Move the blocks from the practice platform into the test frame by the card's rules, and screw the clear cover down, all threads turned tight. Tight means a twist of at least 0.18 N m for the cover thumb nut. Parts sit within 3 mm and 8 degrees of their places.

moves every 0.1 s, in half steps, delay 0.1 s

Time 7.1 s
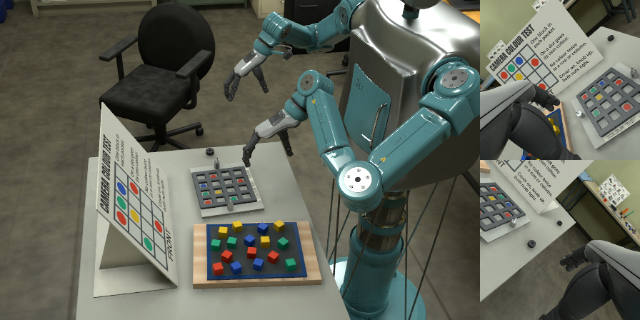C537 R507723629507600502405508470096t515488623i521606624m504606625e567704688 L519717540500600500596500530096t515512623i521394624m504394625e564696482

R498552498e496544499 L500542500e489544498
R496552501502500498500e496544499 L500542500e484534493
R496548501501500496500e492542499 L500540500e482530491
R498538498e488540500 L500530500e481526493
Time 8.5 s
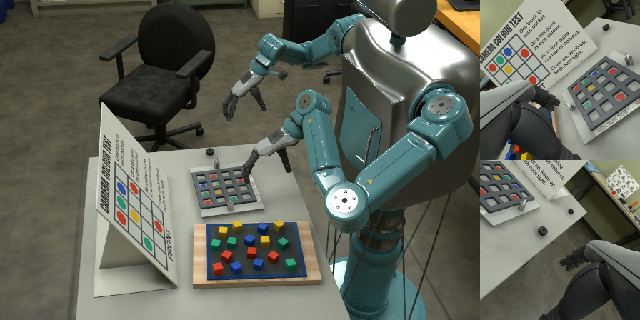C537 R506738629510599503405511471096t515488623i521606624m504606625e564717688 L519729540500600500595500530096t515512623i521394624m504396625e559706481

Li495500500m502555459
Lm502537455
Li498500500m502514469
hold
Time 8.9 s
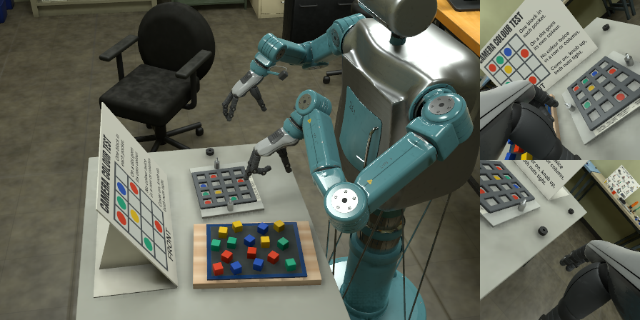C537 R506738629510599503405511471096t515488623i521606624m504606625e564717688 L519729540500600500595500530072t515512623i516396624m506455582e559706481

hold
L499502494t500499500i500501500e503492491
L498502486t500494501i500507501m500500499e505484481
L498502474500502500500t500489501i500512501e508476466
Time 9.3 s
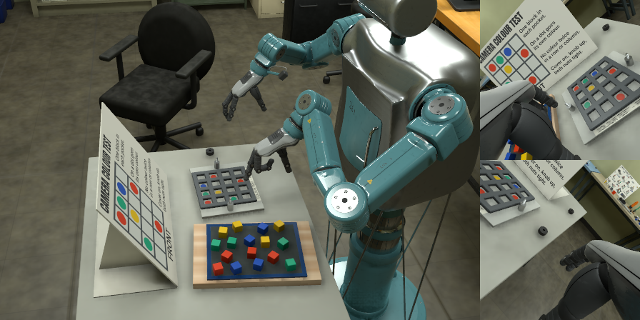C537 R506738629510599503405511471096t515488623i521606624m504606625e565716688 L519729539500600500595500530070t515511623i516396624m506457575e560705479

L496504464500506500500t500485501i500515501e514468451
L491506451500510500500t500487500i500514500e528464436
L492508441500514500500t500488500i500513500e545472431
L492510430500518500500t500487500i500512500e559480431
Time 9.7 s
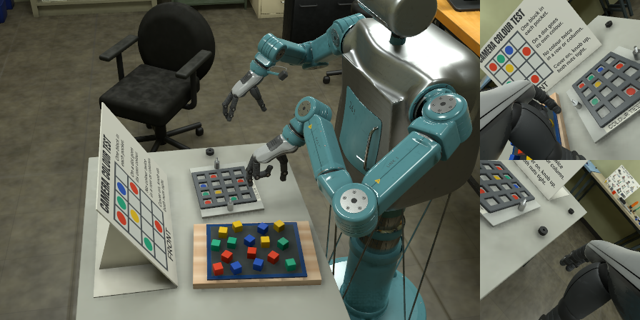C537 R506738629510599503405511471096t515488623i521606624m504606625e565716688 L517730530500600500597500525044t515495624i516415625m506457574e565698467

L489510427502520500500t500487500i500512500e568486433
L489510425502520500500t500489500i500512500e571494441
L489508423500520500500t500491500i500505500
L489510423500520500500t500492500i500504500
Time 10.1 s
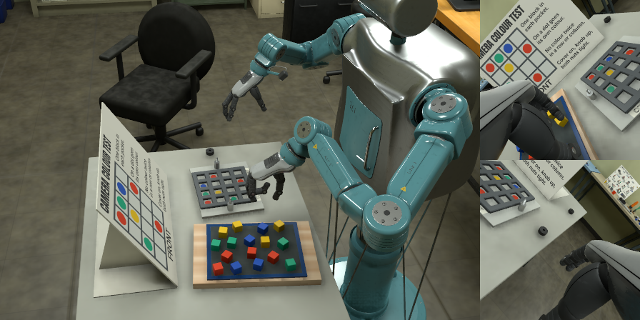C537 R506738629510599503405511471096t515488623i521606624m504606625e565717688 L515732515500600500599500510022t515480624i516429625m506457574e580696454

L489510423500520500500t500498499i500505499
L489510427500518500500t501488497i502517496m500500498
L490508433500518500500t500501500i499500500m500499500
L492508441500516500500t500491499i500505499m500500499
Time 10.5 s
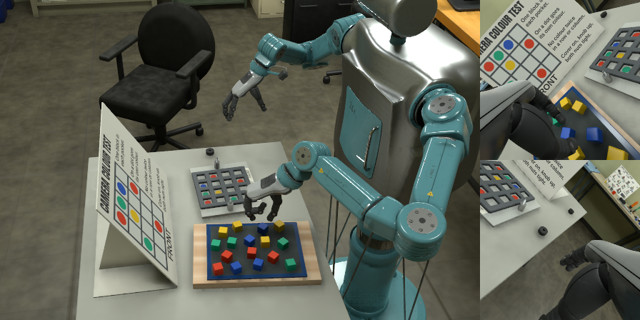C537 R506738629510599503405511471096t515488623i521606624m504606625e565717688 L513734499500600500600500496007t516471623i517440623m506457573e591692447

L493506448500512502500t499503501i498493502m500500501
L493506459500508500500i499495501
L495504468500504500500
L496502478
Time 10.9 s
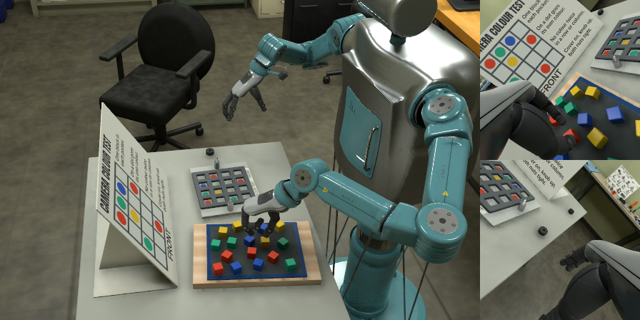C537 R506738629510599503405511471096t515488623i521606624m504606625e565717688 L511735489500600500599500488012t515472624i515434625m506456574e596690445

L500502486
hold
hold
hold
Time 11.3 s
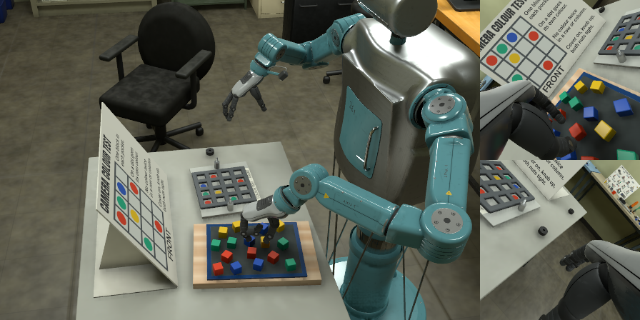C537 R506738629510599503405511471096t515488623i521606624m504606625e565717688 L511735486500600500599500488014t515473624i515433625m506456574e597690444

L490514500t500502500i500498500
L484528501500498500500
L486534500
L492534499500498500500
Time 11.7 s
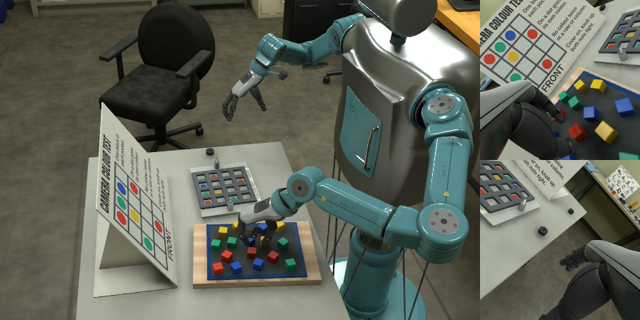C537 R506738629510599503405511471096t515488623i521606624m504606625e565717688 L509739486500600500599500488016t515475624i515431625m506456574e596692446

L496530501
L498524500
L500512500
hold
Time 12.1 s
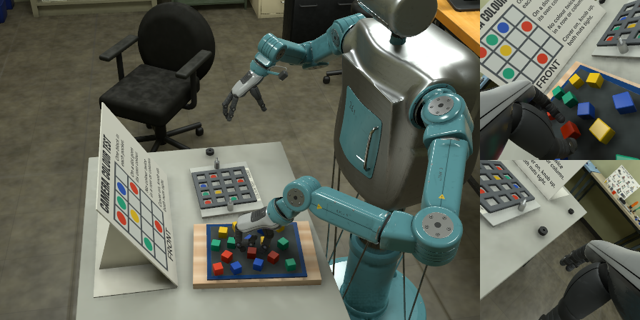C537 R506738629510599503405511471096t515488623i521606624m504606625e565717688 L508745486500600500599500489016t515475624i515431625m506456574e595694446

hold
hold
Lt500496500i500504500
hold
Lt500496500i500505500
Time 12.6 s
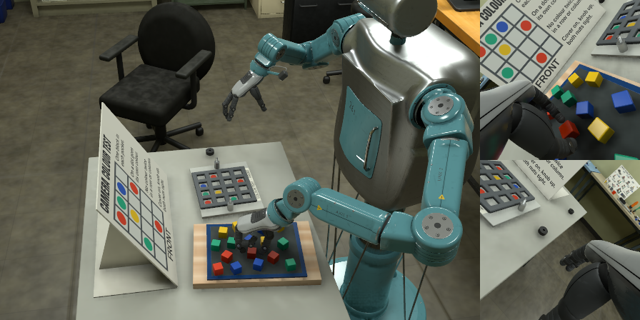C537 R506738629510599503405511471096t515488623i521606624m504606625e565717688 L508745486500600500599500489014t515473624i515433625m506456574e595694446

Lt500497500i500505500
Lt500497500i500505500
Lt500497500i500503500
Li501504498
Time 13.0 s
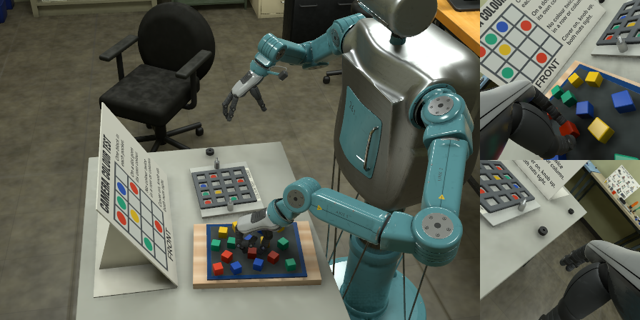C537 R506738629510599503405511471096t515488623i521606624m504606625e565717688 L508745486500600500599500489009t515471624i515437626m506456574e595694446

Lt501492498i502509497m500500497
Lt501487496i502513496
Lm500500497
L500494500t502486496i502513496m500500497
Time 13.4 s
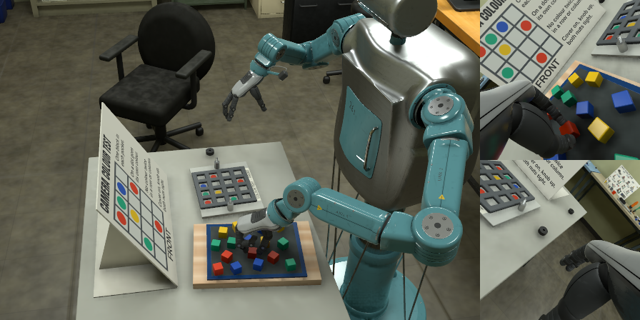C537 R506738629510599503405511471096t515488623i521606624m504606625e565717688 L508745486500600500599500489007t515469624i516438625m506456571e595694446

L500482500m500500497
L494466511500498500500m500500497
L483454529500496500500t501487496m500500497e467486508
L467460556500492500500
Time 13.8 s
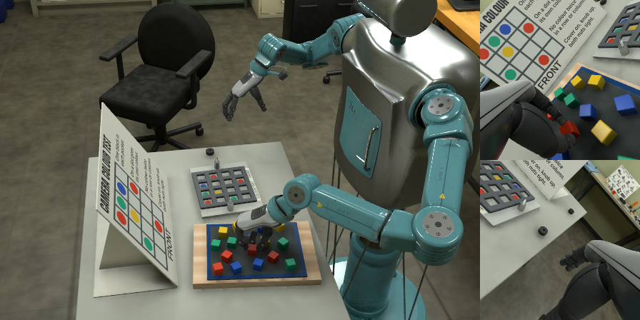C537 R506738628510599503405511471096t515488623i521606624m504606625e565716688 L507740488500600500599500490007t515469624i516438625m507456568e592692447

L454478583500486500500m500500497
L446494599500480500500
L443498603500480500500
L444498601498480500500m500499498e404514580
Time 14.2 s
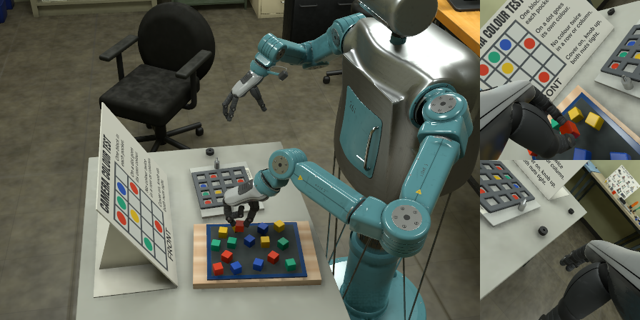C537 R506738629510599503405511471096t515488623i521606624m504606625e565716688 L498736506500600500600500501007t515469624i516438625m507456565e574696459

L444500601498480500500e410506587
L444500601500480500500e419504593
L448502598500480500500e430504597
L456510585500484502500e446504588
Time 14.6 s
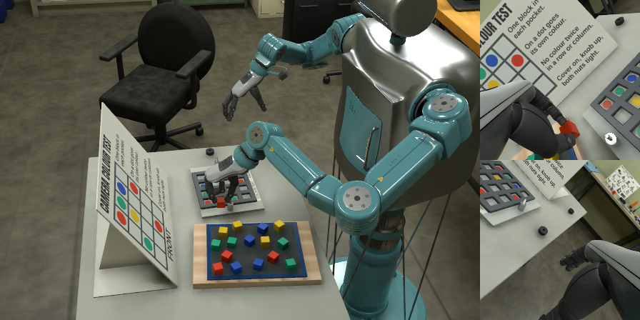C537 R506738629510599503405511471096t515488623i521606624m504606625e564717688 L486736527501600500599499516007t515469624i516438625m507455563e556697478

L466524563500490502500
L478530538
L491530518
L499520504
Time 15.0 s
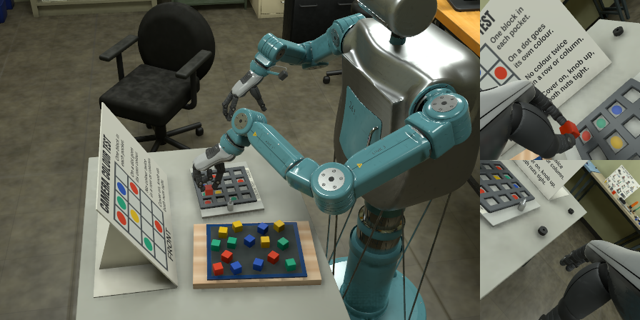C537 R506738629510599503405511471096t515488623i521606624m504606625e564717688 L479741539501600500598499522007t515469624i516438625m507455563e551699489

hold
L500502498
hold
hold
L500508500500498500500
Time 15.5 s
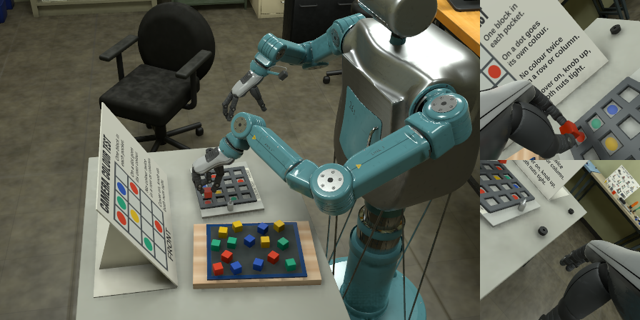C537 R506738629510599503405511471096t515488623i521606624m504606625e565717688 L479743539500600500598500522007t515469624i516438625m507455563e552700489

L500516500500496500500t502487496
L500520500500496500500
L500520500
L500518500
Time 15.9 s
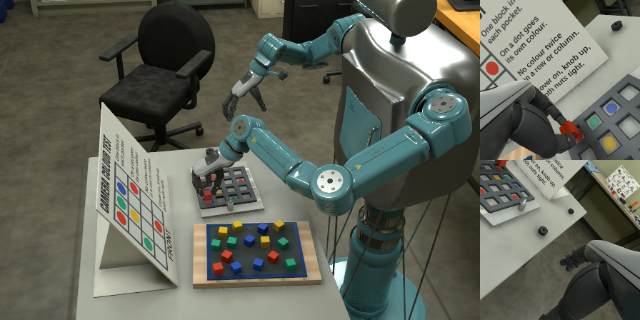C537 R506738629510599503405511471096t515488623i521606624m504606625e565717688 L479746539500600500597500524007t515469624i516438625m507455563e552702490

L498514500
L498508500
hold
hold
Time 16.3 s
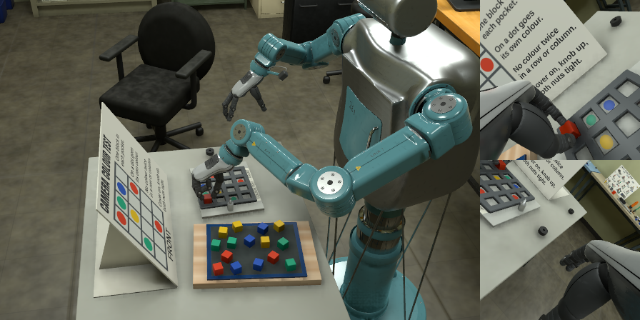C537 R506738629510599503405511471096t515488623i521606624m504606625e565717688 L479748539500600500597500524007t516469624i516438625m507455563e553703490

Lt502490497i501510497
Lt500497499i500503499
Lt500501500i500499500
Lt500501500i500499500
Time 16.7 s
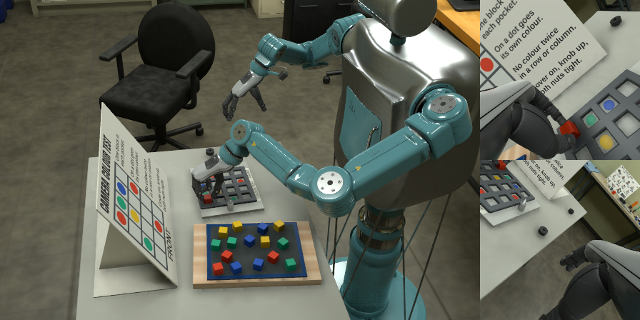C537 R506738629510599503405511471096t515488623i521606624m504606625e565717688 L479748539500600500597500524009t515470624i516437625m507455563e553703490

Lt500501500i500498500
Lt500502500i500498500
Lt500503500i500497500
Lt500502500m500500501
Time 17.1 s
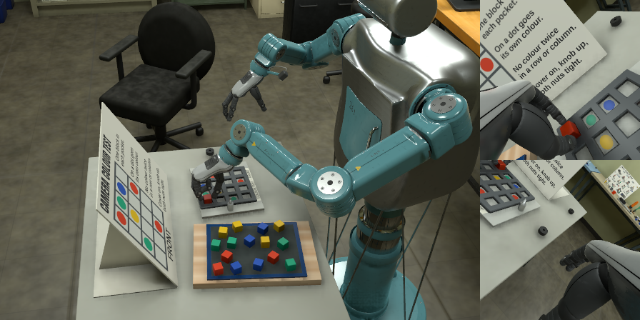C537 R506738629510599503405511471096t515488623i521606624m504606625e565717688 L479748539500600500597500524013t515473624i516435625m507455563e553703490

Li500498500m500501505
Lm500502507
Lt500501500m500501507
Li499499500m500500503
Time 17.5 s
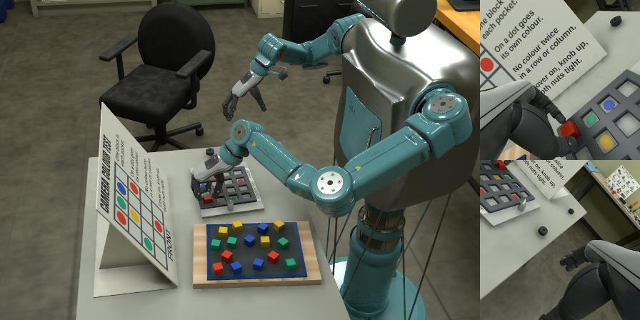C537 R506738629510599503405511471096t515488623i521606624m504606625e565717688 L479748539500600500597500524014t515474624i516433625m507457570e553703490

Lm500500502
Lm500500502
L502498500
L502496500m500500502
L500492500
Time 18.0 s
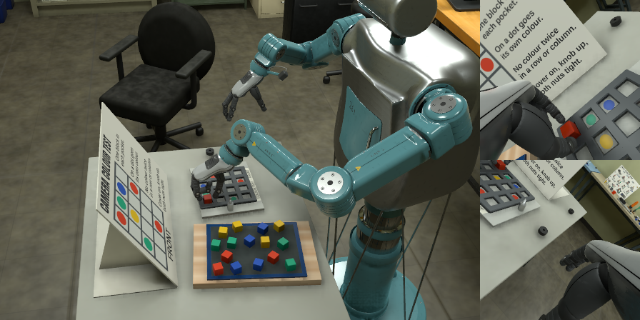C537 R506738629510599503405511471096t515488623i521606624m504606625e565717688 L479748539500600500597500524015t515474624i515432625m507457573e553703490

L500486500m499499502
L500476500
L505456495500498500500
L516444485500496500500
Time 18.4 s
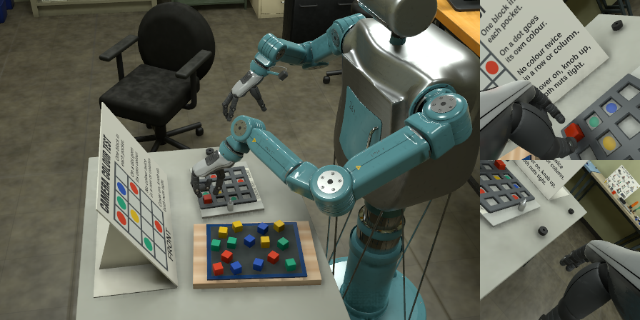C537 R506738629510599503405511471096t515488623i521606624m504606625e565717688 L480742539500600500597500525015t515474624i515432625m506456574e552701489

L542454464500490500500e513484457
L567476444500482498500e530496440
L579490431500476498500e541506434
L583498431500474498500
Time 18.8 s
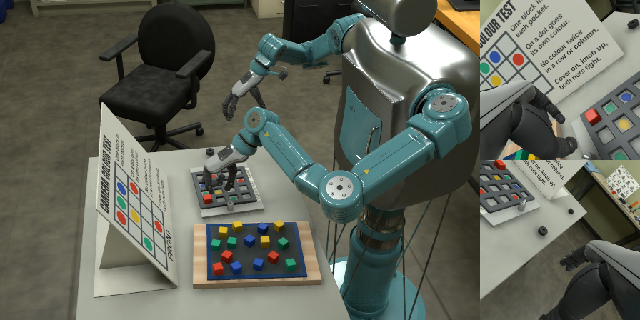C537 R506738628510599503405511470096t515488623i521606624m504606625e565716688 L492736528500600500593500536015t515474624i515432625m506456574e557699478

L583502431500474498500
L583502431498474498500
L583502431498472498500
L581500431500474498500e558502447
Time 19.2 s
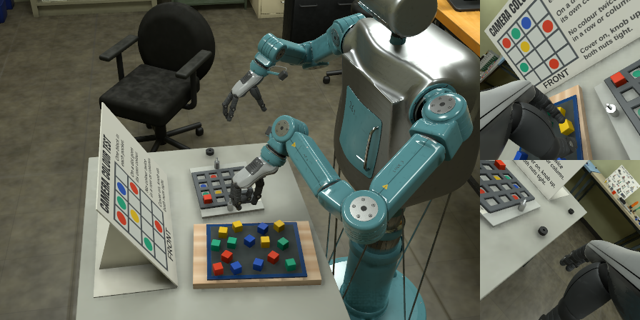C537 R506738629510599503405511471096t515488623i521606624m504606625e565717688 L509736514499600500585500553015t515474624i515432625m506456574e569702466

L578502434500476498500e558498449
L575502438500476498500e557496456
L562502449500482498500
L548500459500488498500
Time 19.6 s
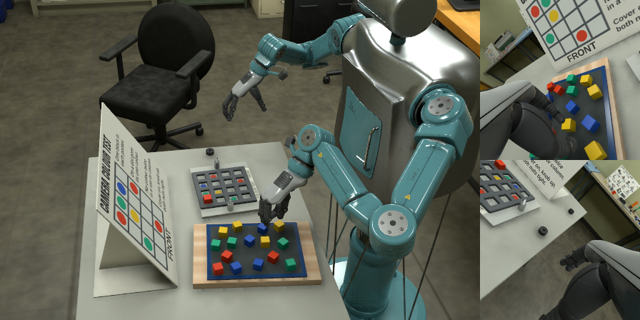C537 R506738629510599503405511471096t515488623i521606624m504606625e565717688 L525735501499600500576500565015t515474624i515432625m506456574e581702456

L534502472
L519500482
L509500492
hold
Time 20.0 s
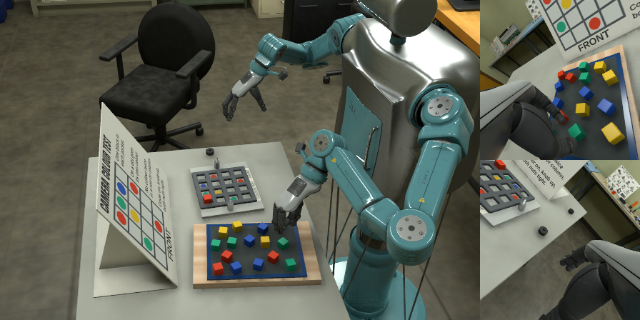C537 R506738629510599503405511471096t515488623i521606624m504606625e565717688 L530735497500600500574500567015t515474624i515432625m506456574e587701453

hold
L495514493500498500500t500502500i500499500
L488526488
L488534488
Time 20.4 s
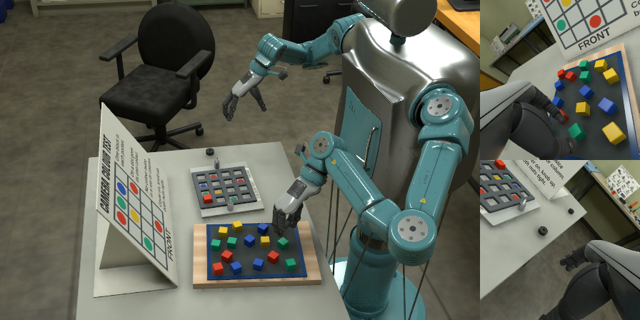C537 R506738629510599503405511471096t515488623i521606624m504606625e565717688 L528738495500600500573500568017t515476624i515431625m506456574e587701453

L493534493
L497530496
L500522498
L502512500
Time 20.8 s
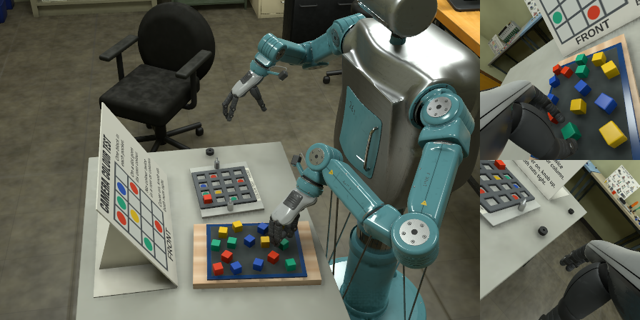C537 R506738629510599503405511471096t515488623i521606624m504606625e565717688 L527744494500600500573500568018t515476624i515431625m506456575e589703453

hold
hold
L498500500
Lt500498500i500503500
Lt500496500i500505500
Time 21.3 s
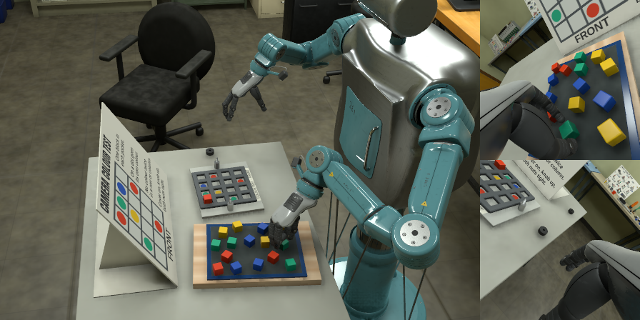C537 R506738629510599503405511471096t515488623i521606624m504606625e565717688 L527745494500600500573500568017t515476624i515431625m506456575e590704453

Li500505500
Lt500496500i500505500
Lt500497500i500505500
Lt500497500i500506500
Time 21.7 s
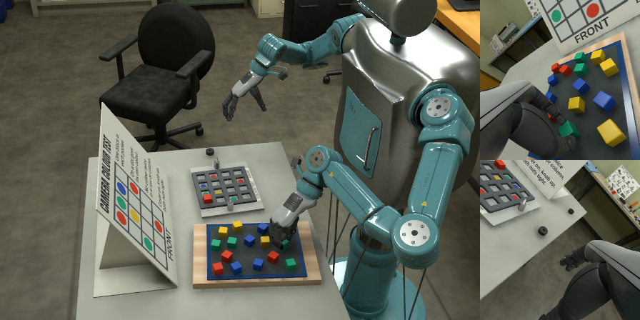C537 R506738629510599503405511471096t515488623i521606624m504606625e565717688 L527745495500600500573500568010t515471624i515437626m506456575e590704453

Lt500501500i500502499
Lt500495499i501506498m500500499
Lt501488497i502511496m500500497
Lt501485496i502512496
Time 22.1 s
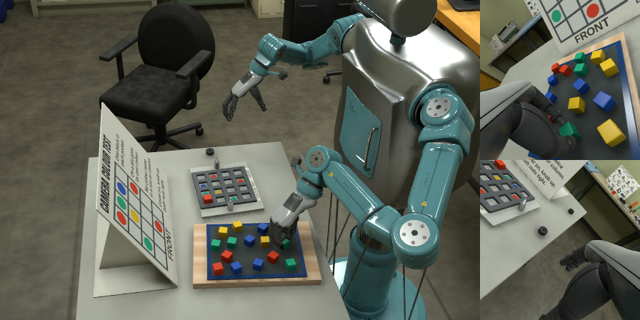C537 R506738629510599503405511471096t515488623i521606624m504606625e565717688 L527745495500600500573500568008t515471624i516440625m506456573e589704453

L500498500i502512496m500500497
L500488500t501486496i502513496m500500497
L498474502m500500497
L485460517500502500500m500500497
